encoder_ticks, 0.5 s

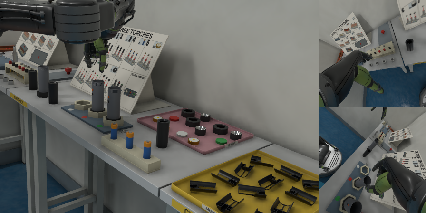R joints 54 92 -48 111 122 -71 -55, 358 -355 173, 1 -1 -100, 33 94 0, 32, tips 15 14 124, 15 79 125, 7 43 74, -10 40 65, -22 39 59. L joints 86 67 -75 140 62 -87 72, 390 216 181, 0 0 -100, -100 0 0, 96, tips 15 12 123, 21 -106 124, 4 -106 125, -13 -107 122, -28 -104 102. Torso joints 380. Base. Camera -569 -1053 422, 85 43 -31, 47 -88 7
2657,3090,1499,3311,3431,1239,1427,32,15,14,124,15,79,125,7,43,74,-10,40,65,-22,39,59,3023,2808,1189,3637,2751,1063,2862,96,15,12,123,21,-106,124,4,-106,125,-13,-107,122,-28,-104,102,380,0,0,2048

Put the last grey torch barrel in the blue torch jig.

2696,2911,1511,3472,3127,1296,1944,33,15,14,124,15,80,125,7,43,74,-10,40,66,-21,39,60,3022,2810,1190,3638,2750,1068,2865,96,15,12,123,21,-106,124,4,-106,125,-13,-107,122,-28,-104,102,380,0,0,2048
